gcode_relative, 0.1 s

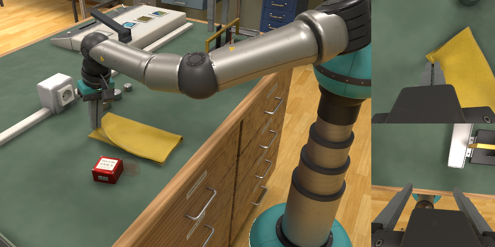R 388 -36 225, 0 0 -100, 0 -100 0, 80. L 539 364 49, 20 0 -98, -40 -91 -8, 3. Camera -73 922 602, 42 -70 -57, -86 -51 0

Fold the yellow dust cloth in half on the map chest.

T2 G91 G1 X0.5 Y0.4 Z-1.0 A-0.7 B-0.4 C-0.3 S4.7
